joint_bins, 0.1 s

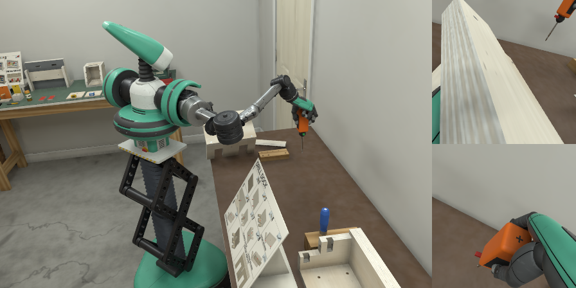R joints 95 113 -82 115 -112 73 -125, 347 -578 308, 8 7 -99, 65 -76 0, 36, tips 13 21 124, 23 72 125, 6 73 125, -10 43 56, -22 42 51. L joints 43 20 -68 87 98 -42 9, 351 -170 114, -62 -60 -51, -70 71 1, 13, tips 13 -29 124, 21 -57 125, 3 -57 124, -13 -57 122, -29 -54 108. Torso joints 355. Base. Camera -924 -1191 971, 66 58 -48, 63 -78 -8

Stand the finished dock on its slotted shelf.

128 128 128 128 128 128 128 56 128 128 128 128 128 128 128 128 128 128 128 128 128 128 128 132 129 122 132 119 132 138 0 128 128 128 128 128 128 128 128 128 128 128 128 128 128 128 128 128 128 128
